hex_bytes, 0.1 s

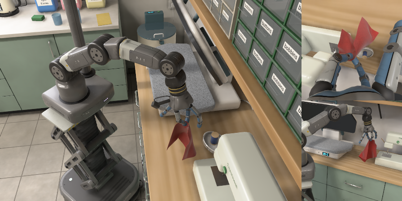R 102 678 621, 22 95 -21, 55 6 83, 0, tips 0 -5 122, 100 0 105, 0 7 122, -52 0 123. Camera 897, -2 67 74, 100 3 0

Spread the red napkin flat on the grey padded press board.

800800800800800800FFF800800800800800800800800800800800800
